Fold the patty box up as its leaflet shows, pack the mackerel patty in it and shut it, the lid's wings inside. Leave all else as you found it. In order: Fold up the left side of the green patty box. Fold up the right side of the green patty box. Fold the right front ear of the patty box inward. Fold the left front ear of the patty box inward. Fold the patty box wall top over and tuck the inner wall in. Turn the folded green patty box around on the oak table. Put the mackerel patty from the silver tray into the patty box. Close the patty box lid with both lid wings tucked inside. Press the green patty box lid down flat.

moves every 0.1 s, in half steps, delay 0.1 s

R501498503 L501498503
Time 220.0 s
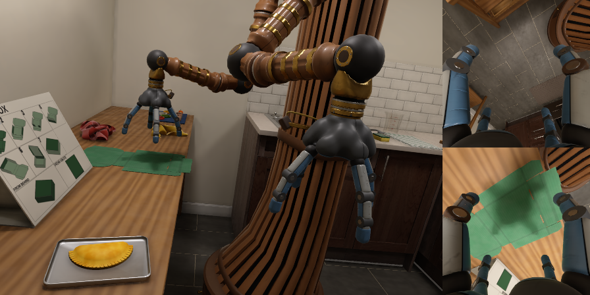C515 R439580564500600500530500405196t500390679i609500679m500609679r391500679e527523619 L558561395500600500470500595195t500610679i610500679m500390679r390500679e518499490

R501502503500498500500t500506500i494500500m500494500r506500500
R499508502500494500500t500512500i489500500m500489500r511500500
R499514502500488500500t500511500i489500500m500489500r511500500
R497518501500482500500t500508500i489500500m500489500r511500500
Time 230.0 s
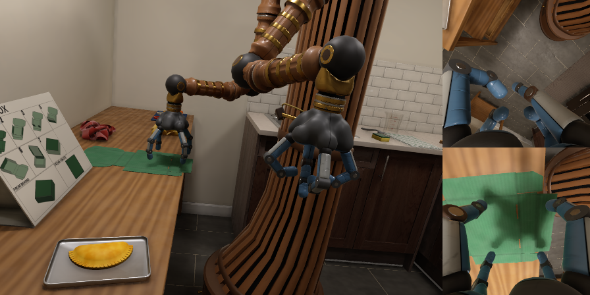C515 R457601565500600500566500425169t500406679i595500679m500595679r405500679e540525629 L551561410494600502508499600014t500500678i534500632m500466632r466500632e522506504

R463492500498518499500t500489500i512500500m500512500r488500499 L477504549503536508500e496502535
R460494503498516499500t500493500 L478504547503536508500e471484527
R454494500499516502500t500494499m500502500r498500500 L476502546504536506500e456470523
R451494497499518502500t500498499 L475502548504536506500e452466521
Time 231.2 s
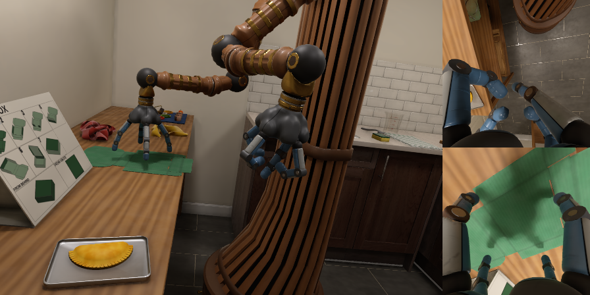C515 R429598563500600499531499405196t500390679i610500679m500610679r390500679e521521616 L534565440486598514580503561014t500500678i534500632m500466632r466500632e505493524

R468504499499518502500 L475506544502534505500e501496535
R468506499500516500500 L478504543501536507500e488484530
R467504501500516500500 L477504545501536507500e488482528
R467506501499518502500 L475506544501534509500
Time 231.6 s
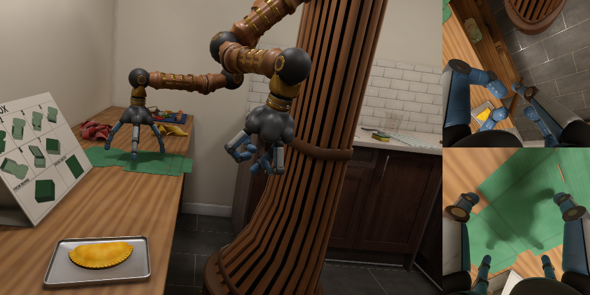C515 R421599563500600500518500402196t500390679i610500679m500610679r390500679e515518612 L529566450485597520593506537014t500500678i534500632m500466632r466500632e503490531

R469508502499518502500 L475508544499534513500
R473508502499516502500 L477508545497532516500
R480504500500512500500 L476510542497532518500
R489502500500508500500 L477512540499532517500e513504531
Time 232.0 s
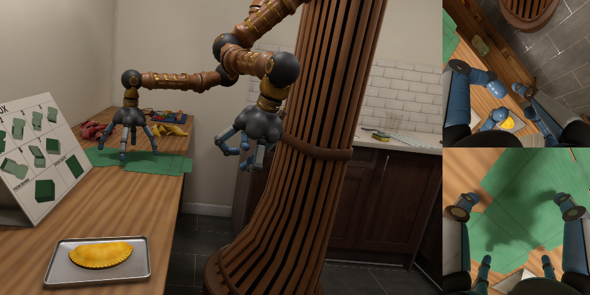C515 R415602563500600499505499400196t500390679i610500679m500610679r390500679e509516609 L523568459481596522598516512014t500500678i534500632m500466632r466500632e505491541

R496500500 L475512539499532517500
L472512540497532518500
L474514541497532518500
L475516539497532516500
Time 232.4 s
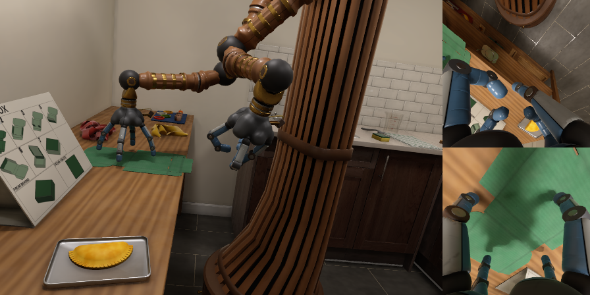C515 R413602563500600499503499400196t500390679i610500679m500610679r390500679e507515608 L515572469474593526594530484014t500500678i534500632m500466632r466500632e510492551

L475520539497532516500
L475520539497532518500
L476520537497532518500e517506520
L476520536497532518500
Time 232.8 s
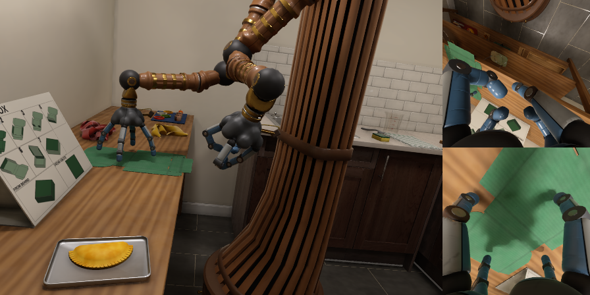C515 R413602563500600499503499400196t500390679i610500679m500610679r390500679e507515608 L510576476470591530584540464014t500500678i534500632m500466632r466500632e515494556

L475522535497532518500
L474524537497532516500
L473524539499532517500
L474524537497530518500
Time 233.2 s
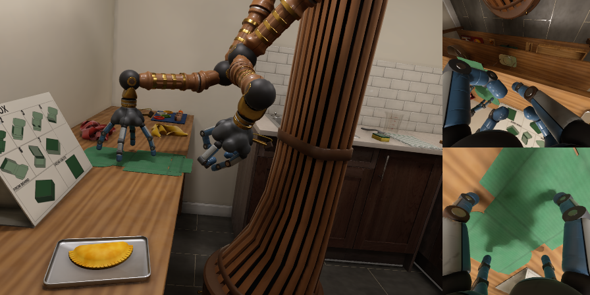C515 R413602563500600499503499400196t500390679i610500679m500610679r390500679e507515608 L504581485467587536567548443014t500500678i534500632m500466632r466500632e520497560

L474524537497530518500e540520514
L473524539497532518500
L475526539497532518500
L473528539497532518500
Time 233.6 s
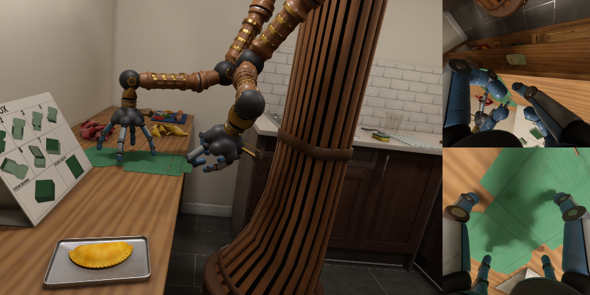C515 R413602563500600499503499400196t500390679i610500679m500610679r390500679e507515608 L497586493466584542544554428014t500500678i534500632m500466632r466500632e528500563

L472528536497532516500
L470528535497532516500
L468528534497532518500e540524493
L474526530497528516500e557534487
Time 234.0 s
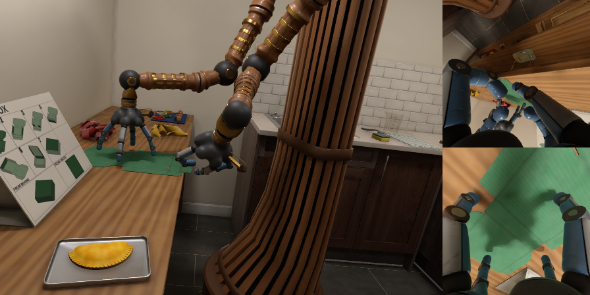C515 R413602563500600499503499400196t500390679i610500679m500610679r390500679e507515608 L490593501467580549518557419014t500500678i534500632m500466632r466500632e535504564

L482518523496522514500e559534484
L490510513498514510500e543524485
L498504506
hold
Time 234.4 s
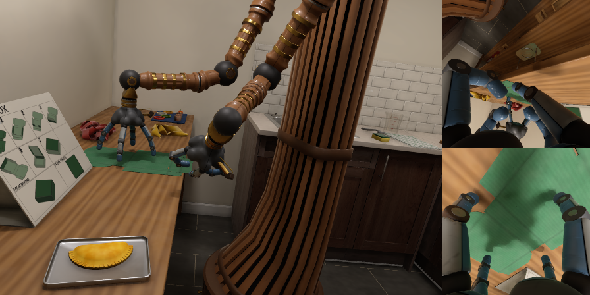C515 R414602563500600499503499400196t500390679i610500679m500610679r390500679e507515608 L486597506468579553501556417014t500500678i534500632m500466632r466500632e546510561

hold
hold
hold
hold
L504496500
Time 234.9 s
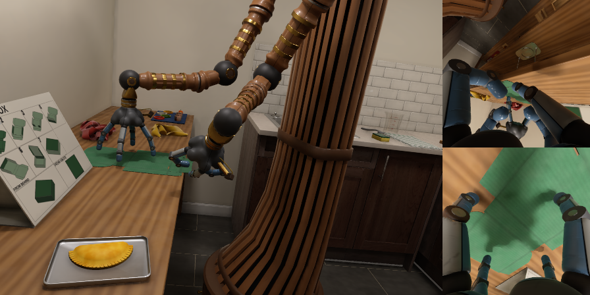C515 R413602563500600499503499400196t500390679i610500679m500610679r390500679e507515608 L486597505468579553501556417014t500500678i534500632m500466632r466500632e546511561

hold
L502498501
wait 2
Ri505500498r495500498
Ri516500493r484500493
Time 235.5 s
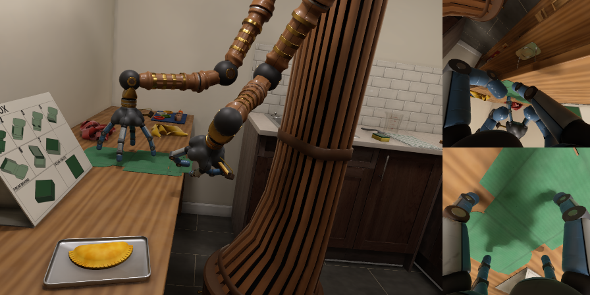C515 R413602563500600499503499400196t500390679i610500679m500610679r390500679e507515608 L486596505468579553501556417014t500500678i534500632m500466632r466500632e546511561

Ri522500488r478500488
Ri527500484r474500484
Ri517500489r483500489
Ri513500491r489500492
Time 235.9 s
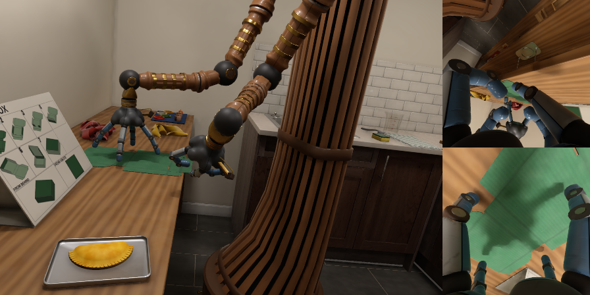C515 R413602563500600499503499400196t500390679i637500665m500610679r364500665e507515608 L486596505468579553501556417014t500500678i534500632m500466632r466500632e546511561

Ri507500494r492500494
hold
hold
R502504501
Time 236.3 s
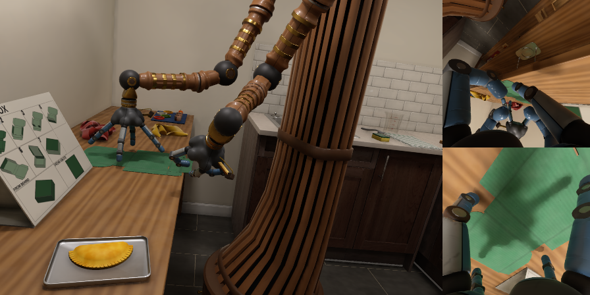C515 R413602563500600499503499400196t500391679i645500658m500610679r354500658e507515608 L486596505468579553501556417014t500500678i534500632m500466632r466500632e546511561

R503510499
R505514498 L502500501
R505514498502500501500
R505514498
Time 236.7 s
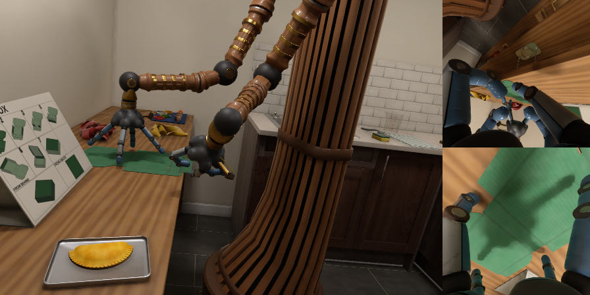C515 R414604562500600499503499400196t500391679i646500658m500610679r354500657e507515608 L486597505468579553501556417014t500500678i534500632m500466632r466500632e546511561

R503512497
hold
R502500501
hold
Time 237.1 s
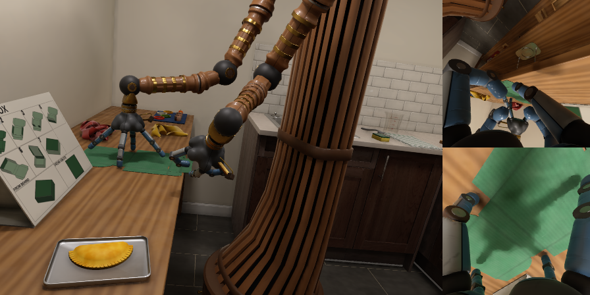C515 R414607562500600500503500400196t500391679i646500658m500610679r354500657e506514607 L486597505468579553501556417014t500500678i534500632m500466632r466500632e546511561

hold
R502500501
R502502501
R502504501
hold
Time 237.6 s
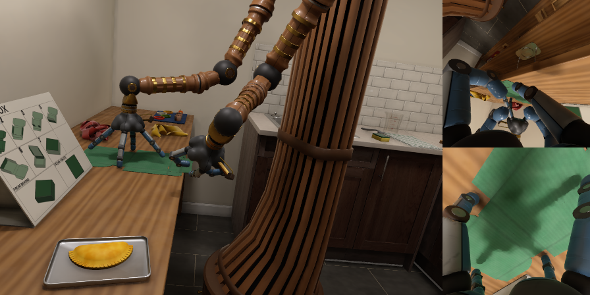C515 R414607562500600500503500400196t500391679i646500658m500610679r354500657e506514607 L486597505468579553501556417014t500500678i534500632m500466632r466500632e546511561

R504502500
R511502500
R514502502
R519502501
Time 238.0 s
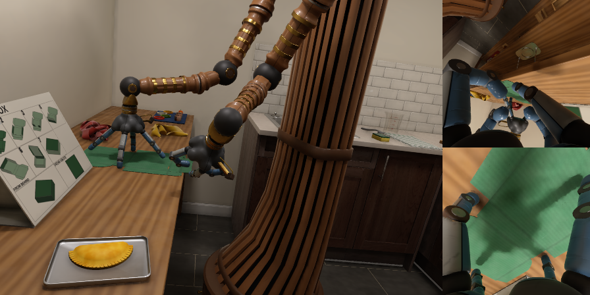C515 R415608562500600500503500400196t500390679i646500658m500610679r354500657e507515608 L486597505468579553501556417014t500500678i534500632m500466632r466500632e546511561

R521502502m500499500
R519502501
R520502500
R523502501t500500501m501498501
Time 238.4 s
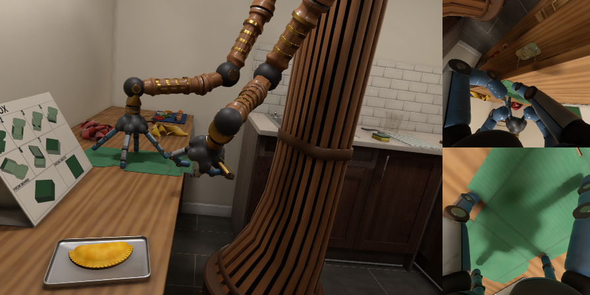C515 R418608562499600500503500400196t500390678i646500658m499611678r354500657e510516609 L486597506468579553501556417014t500500678i534500632m500466632r466500632e546511561

R528502501
R532502502
R532504501m502498501
R534504501
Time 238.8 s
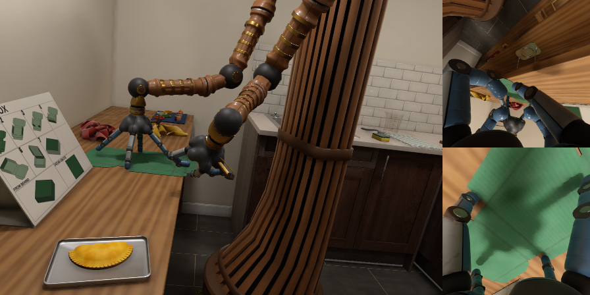C515 R424608562499600500503500400196t500389679i646500658m499610679r354500657e515519612 L486597505468579553501556417014t500500678i534500632m500466632r466500632e546511561

R534502501t500502500
R533504503
R534504501
R536502502
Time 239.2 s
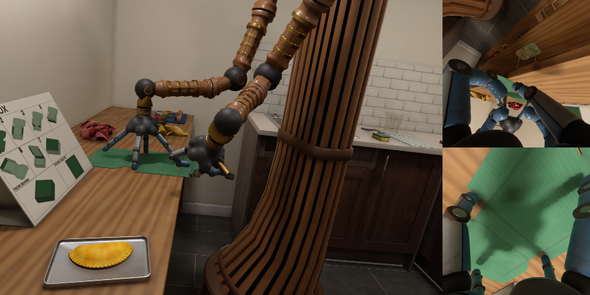C515 R429608562499600500503500400196t500390679i646500658m500610679r354500657e519520614 L486597505468579553501556417014t500500678i534500632m500466632r466500632e546511561

R533502503
R532504502
R532504502t500501501
R530502502
